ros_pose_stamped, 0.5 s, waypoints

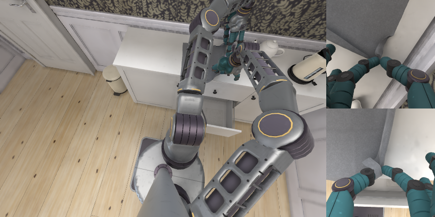R 256 748 932, -2 37 -93, 100 4 0, 0, tips 0 -13 233, 37 124 233, 0 13 236, -37 124 232. L 291 1062 946, 1 8 -100, -41 91 7, 0, tips 0 13 232, 37 -124 232, 0 -14 236, -37 -124 232. Camera -38 66 1738, -7 36 -93, 98 19 0
right_pose: {position: {x: 0.2565, y: 0.7483, z: 0.9325}, orientation: {x: -0.681, y: -0.708, z: -0.130, w: 0.137}}
right_gripper: {position: 0.0000}
right_thumb: {thumb_x: 0.0000, thumb_y: -0.0133, thumb_z: 0.2325}
right_index: {index_x: 0.0368, index_y: 0.1238, index_z: 0.2325}
right_middle: {middle_x: 0.0000, middle_y: 0.0132, middle_z: 0.2356}
right_ring: {ring_x: -0.0368, ring_y: 0.1241, ring_z: 0.2324}
left_pose: {position: {x: 0.2910, y: 1.0621, z: 0.9458}, orientation: {x: -0.207, y: 0.977, z: 0.039, w: 0.012}}
left_gripper: {position: 0.0000}
left_thumb: {thumb_x: 0.0000, thumb_y: 0.0128, thumb_z: 0.2321}
left_index: {index_x: 0.0368, index_y: -0.1240, index_z: 0.2319}
left_middle: {middle_x: 0.0000, middle_y: -0.0140, middle_z: 0.2363}
left_ring: {ring_x: -0.0368, ring_y: -0.1240, ring_z: 0.2319}

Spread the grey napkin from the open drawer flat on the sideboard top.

right_pose: {position: {x: 0.2113, y: 0.7499, z: 0.9891}, orientation: {x: -0.644, y: -0.720, z: -0.167, w: 0.196}}
right_thumb: {thumb_x: 0.0000, thumb_y: 0.0021, thumb_z: 0.2259}
right_middle: {middle_x: 0.0000, middle_y: -0.0105, middle_z: 0.2249}
right_ring: {ring_x: -0.0369, ring_y: 0.1238, ring_z: 0.2325}
left_pose: {position: {x: 0.2427, y: 1.0640, z: 1.0137}, orientation: {x: -0.316, y: 0.947, z: 0.060, w: 0.023}}
left_gripper: {position: 0.0002}
left_thumb: {thumb_x: 0.0000, thumb_y: 0.0001, thumb_z: 0.2269}
left_middle: {middle_x: 0.0000, middle_y: 0.0075, middle_z: 0.2270}
